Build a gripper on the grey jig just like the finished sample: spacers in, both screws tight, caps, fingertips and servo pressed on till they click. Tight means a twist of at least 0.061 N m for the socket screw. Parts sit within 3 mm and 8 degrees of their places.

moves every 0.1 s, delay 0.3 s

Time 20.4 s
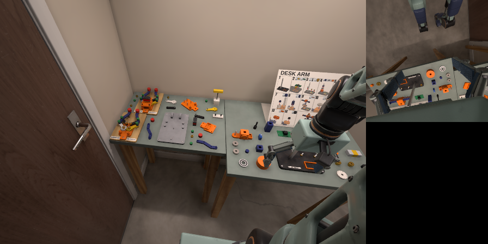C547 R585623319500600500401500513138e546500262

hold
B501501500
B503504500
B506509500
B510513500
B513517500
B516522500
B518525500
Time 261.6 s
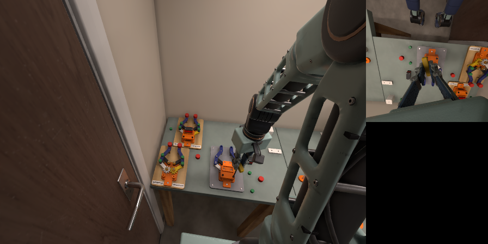C547 R554645335500600500402500479014e541504284

R500502500500508500500
R500502500500508500500
R500501500500508500500
R500501500500508500500
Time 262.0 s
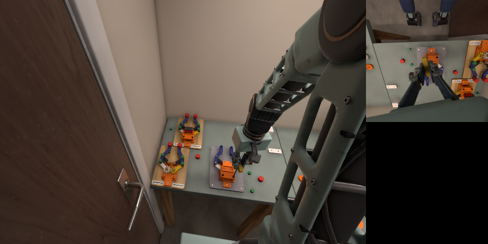C547 R554645335500600500400500491014e541505284

R500502500500508500500
R500502500500508500500
R500502500500508500500
R500501500500508500500
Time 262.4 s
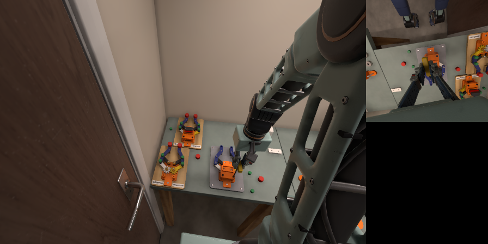C547 R554645335499600500400499503014e540505284

R500501500500508500500
R500502500500508500500
R500502500500508500500
R500502500500508500500
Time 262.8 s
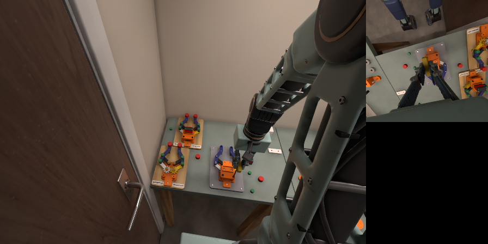C547 R554645335499600500401499515014e540505284

R500501500500508500500
R500502500500508500500
R500502500500508500500
R500501500500508500500
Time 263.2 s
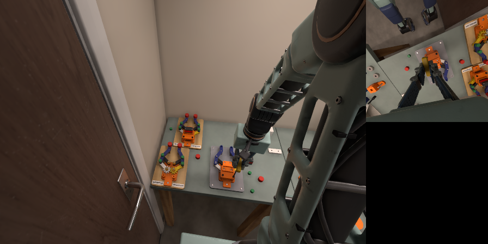C547 R554645335499600500404499527014e539505284

R500502500500508500500
R500502500500508500500
R500501500500508500500
R500501500500508500500
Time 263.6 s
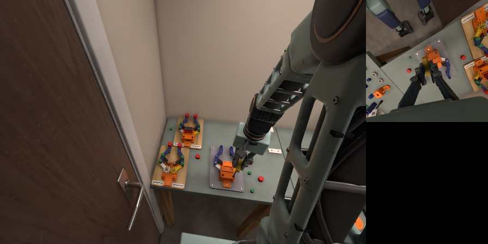C547 R554645334499600500408499539014e539505284

R500502500500508500500
R500502500500508500500
R500502500500508500500
R500501500500508500500
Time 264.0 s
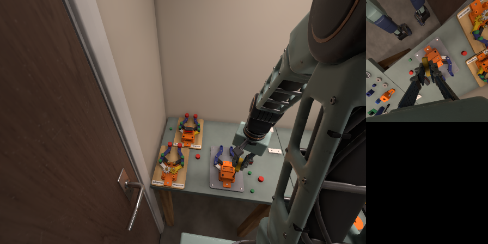C547 R554645334499600500413499549014e538505284

R500501500500508500500
R499502500500508499500
R499502500500508499500
R500502500500508500500
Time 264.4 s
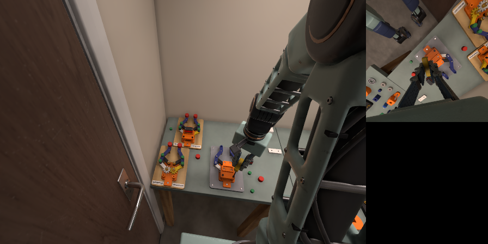C547 R554645334499600500420499559014e538505284

R501501500500507501500
R500501500500504500500
hold
hold
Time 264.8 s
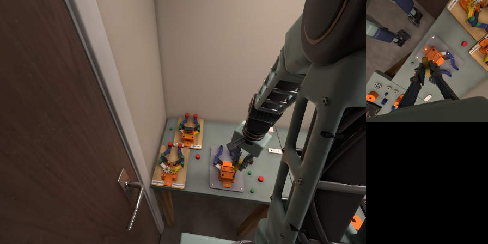C547 R554645334500600500428500569014e537505284

hold
hold
R500502500
hold
hold
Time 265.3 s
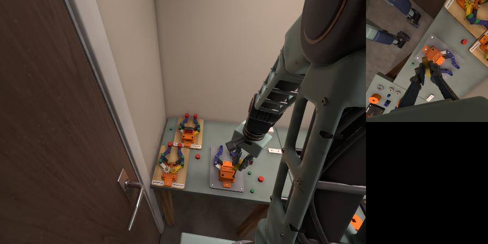C547 R554645334500600500430500572014e537505284

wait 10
R500503500
hold
R500503501499504500500
R500503501499515500500
R500504500500525500500
R500503499501528500500
R500503500500528500500
R500503500500528500500
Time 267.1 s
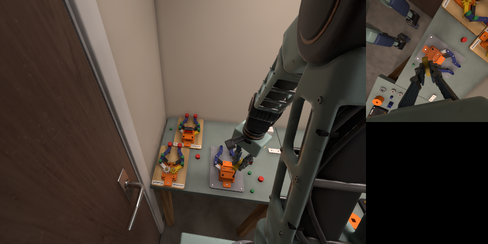C546 R554645335500600500434500575014e536505285

R500503500500529500500
R500504500500529500500
R500503499500529500500
R499503499500529499500
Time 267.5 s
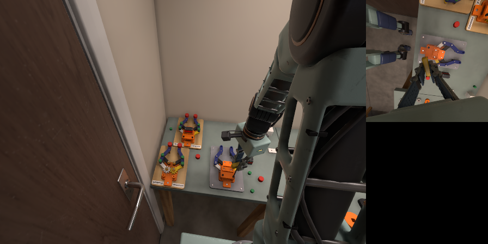C546 R554645335500600500470500595014e534505285

R499503499500529499500
R500503500499528500500
R500504500499528500500
R500503500499529500500
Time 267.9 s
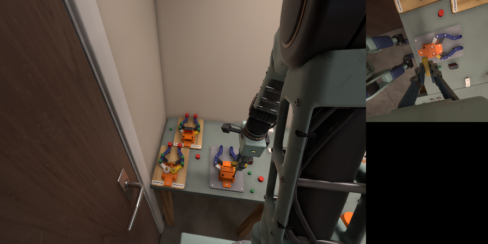C547 R554645334500600500518500598014e532505285

R500503499500529500500
R500503499500529500500
R499504499500529499500
R499503500499528499500
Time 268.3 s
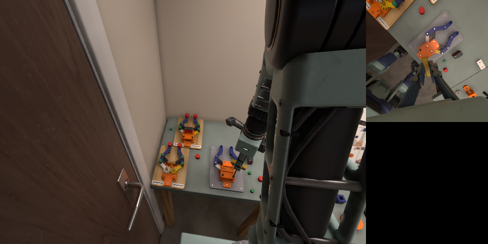C547 R554645335500600500557500582014e529506287

R500503500499528500500
R500503499500528500500
R500504499500529500500
R500503500499528500500
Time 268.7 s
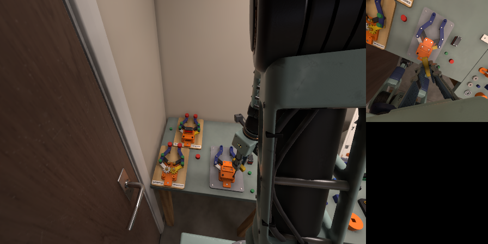C546 R554645335500600500583500555014e525507287

R500503500499528500500
R499503500499529499500
R499503499500528499500
R500503499500528500500
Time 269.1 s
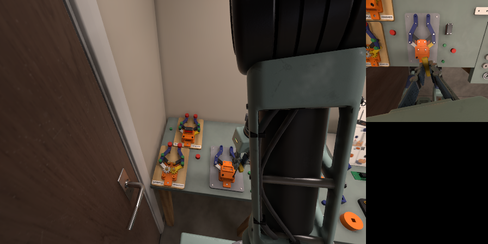C546 R554645335499600500599501511014e522508288

R500504500499528500500
R500504500499529500500
R499501500499524499500
R499498500
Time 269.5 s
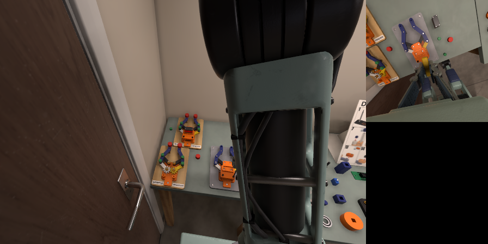C546 R554645334500600500595500468014e518509289

R499498500500499500500
R499499500500495500500
R500499500500496500500
R500498500
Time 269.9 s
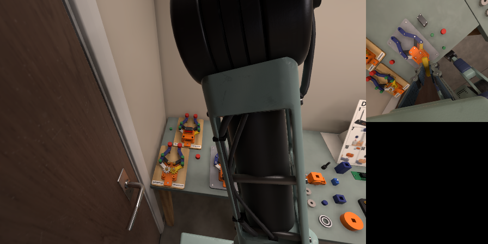C547 R554645334500600499580499440014e513511289

R500497500
R500497500
hold
R500499500
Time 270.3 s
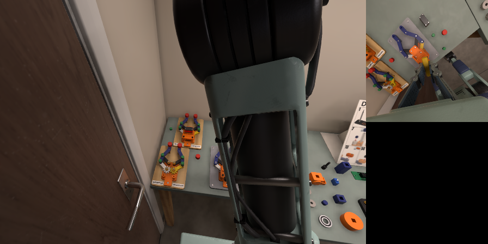C547 R554644334500600499583500445014e514511289

hold
R500500500
hold
R500500500
hold
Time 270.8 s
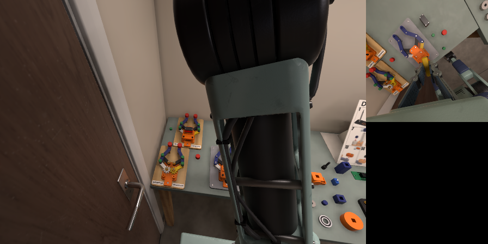C547 R554643334500600499583500445014e514510288

hold
Re496502500
R500500500500493500500e494502501
R500500500500476500500
R500500500500462500500
R500500499501457500500
R499500500500456500500
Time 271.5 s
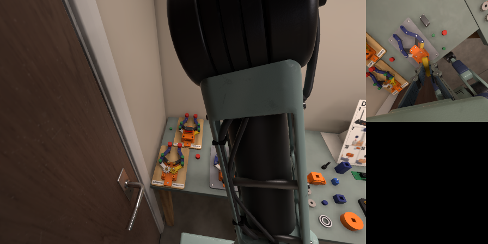C547 R554643334500600499585500448014e513511288

R500500500500457500500
R500500501500457500500
R500499500500457500500
R500499500500457500500
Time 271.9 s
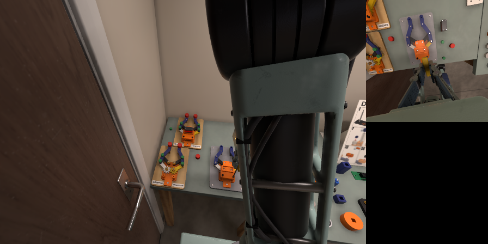C547 R553643334500600500600500507014e519508286

R501500500500457501500
R500500500500457500500
R500500501500457500500
R500500500500457500500
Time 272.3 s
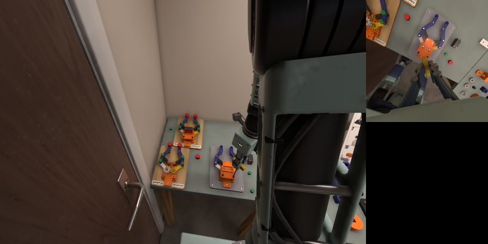C547 R553643334501600500580500561014e526506285

R500500500500456500500
R500500499500456500500
R500500499500457500500
R500500500500457500500
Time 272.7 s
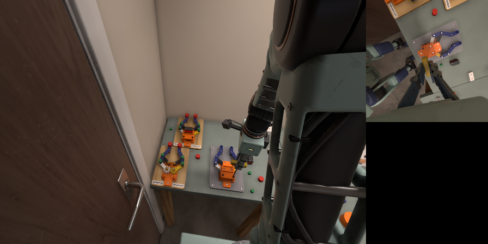C547 R554643334500600500518500598014e531505284

R500500500500456500500
R500500500500457500500
R500500500500457500500
R500500500500456500500
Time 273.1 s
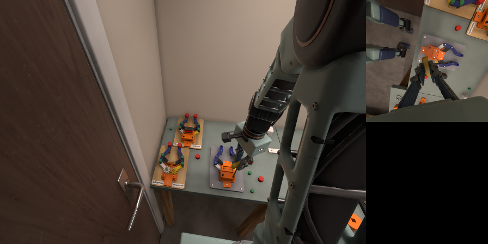C547 R553643334500600501454500589014e534504283

R500499500500457500500
R500499500500457500500
R500500501499456500500
R500501501499456500500
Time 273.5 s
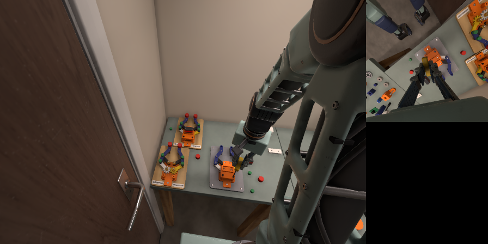C547 R554643334500600501409500541014e538504282

R500501500500456500500
R500500499501456500500
R500499499500456500500
R500500500500456500500
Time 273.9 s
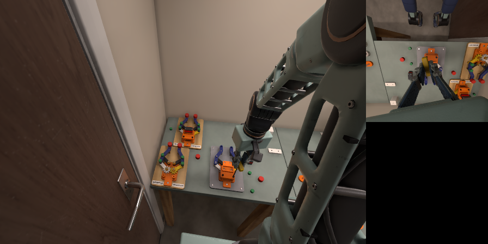C547 R554643334500600500403500476014e540504282

R500500500500456500500
R500500500500457500500
R500500500500456500500
R500500500500464500500
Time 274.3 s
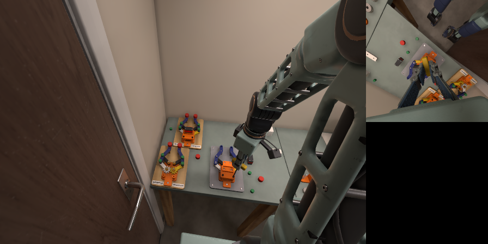C547 R554643334500600500432500427014e543504281

R500500500500481500500
R500500500500494500500
hold
hold
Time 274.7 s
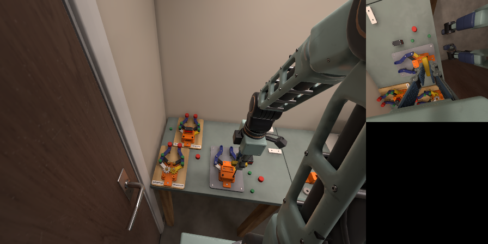C547 R553643334500600500490500401014e545504281

hold
hold
hold
R501500500
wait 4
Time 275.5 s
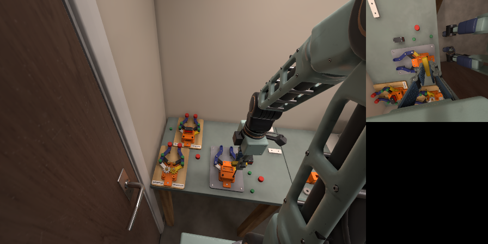C547 R554643334500600500500500400014e545504281

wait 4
R500501500
R500502500
R500502500
R500502500
R500502500
R500502500
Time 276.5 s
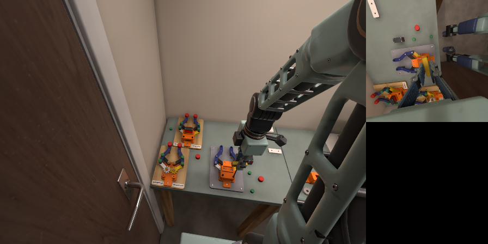C547 R554644334500600500500500400014e546504281

R500502500
R500502500
R500502501
R500502500
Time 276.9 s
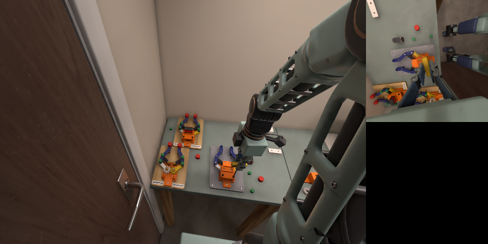C547 R554645334500600500500500400014e546504282

hold
R500503500
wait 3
R500503500500504500500
R500504500500515500500
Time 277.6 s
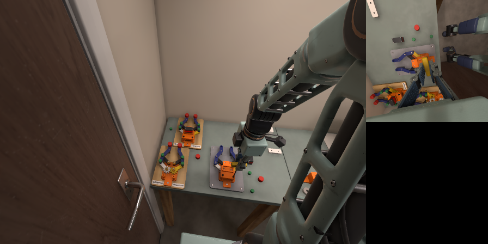C547 R554645335500600500500500400014e546504283

R500504500500525500500
R500503500500530500500
R500503500500530500500
R500503500500529500500
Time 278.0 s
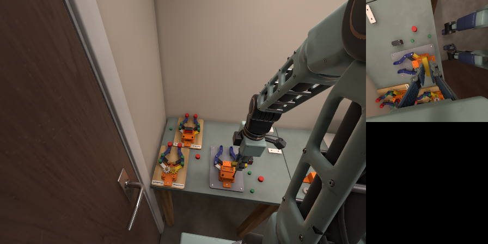C546 R554645335500600500486500401014e546504283

R500504500500530500500
R500504500500530500500
R500503500500530500500
R500503500500530500500
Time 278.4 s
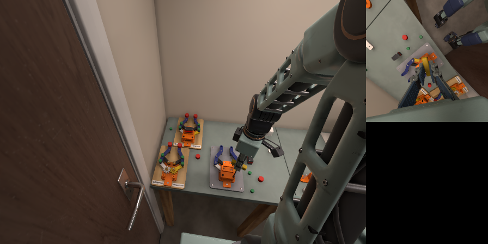C546 R554645335500600500445500417014e544504283

R500504500500530500500
R500504500500530500500
R500503500500530500500
R500503500500530500500
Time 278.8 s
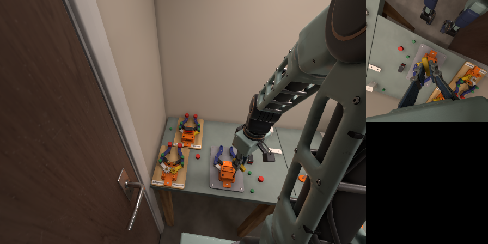C546 R554645335499600500414500448014e542504284

R500504500500530500500
R500504500500530500500
R500504500500530500500
R500503500500530500500
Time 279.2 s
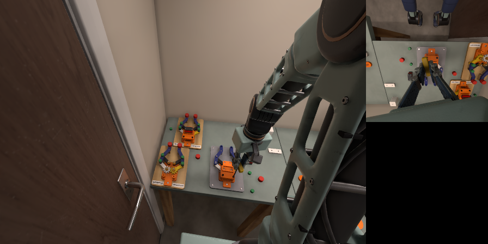C546 R554645335500600500400500490014e540505284

R500503499500530500500
R500504499500530500500
R500504499500530500500
R500504500499529500500
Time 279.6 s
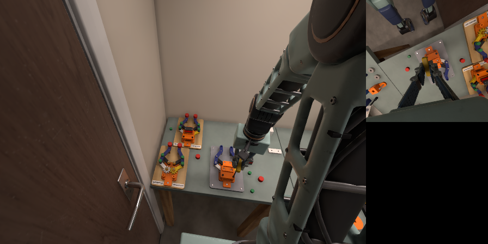C547 R554645334500600500406499534014e538505284

R500503500499529500500
R500504499500530500500
R499504499500530499500
R500503499500529500500
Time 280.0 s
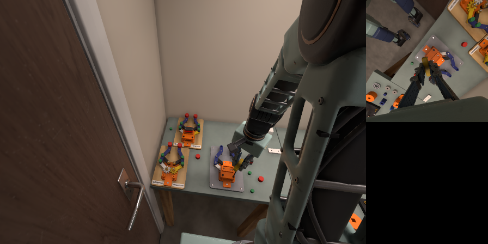C546 R554645335500600501426499567014e536505285

R500503500499529500500
R500504500499530500500
R500504499500530500500
R500503499500530500500
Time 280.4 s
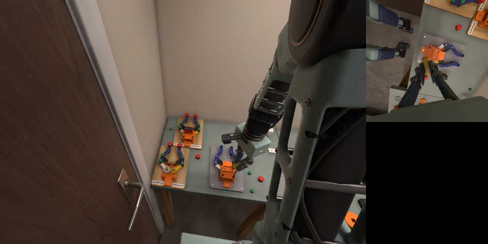C547 R554645334500600501467499594014e534505285

R500503499500529500500
R499504500499529499500
R500504500499530500500
R500503500500529500500
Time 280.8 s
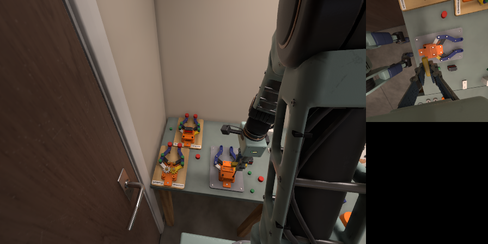C546 R554645334500600501510499599014e531506286

R500503499500529500500
R499504500500530499500
R500504499500530500500
R500503499500530500500
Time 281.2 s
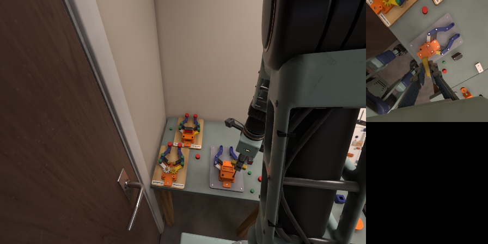C547 R554645334500600500547500588014e528506286

R500503499500530500500
R500503500499529500500
R500504500499530500500
R500504500499530500500
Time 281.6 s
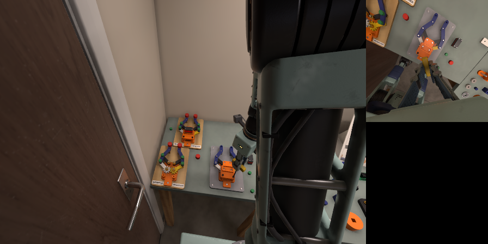C547 R554645334500600501583500555014e525507287

R499503499500530499500
R499503499500529499500
R500503500499529500500
R500503500499530500500
